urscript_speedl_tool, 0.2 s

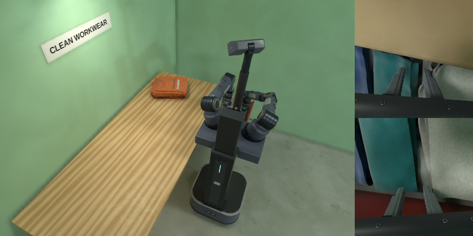R 603 1478 1612, -16 93 -34, 40 37 84, 34. L 448 1478 1688, -16 93 -34, 40 37 84, 34. Base. Camera 2184, 0 68 73, 100 1 0

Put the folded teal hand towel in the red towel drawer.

speedl(in_tool([-0.002, -0.020, -0.116, -0.27, -0.01, 0.00]), a=5) # right
rq_move(172) # right
speedl(in_tool([-0.001, -0.023, -0.113, -0.25, 0.01, 0.00]), a=5) # left
rq_move(177) # left
set_base([0.000, 0.000, 0.00])
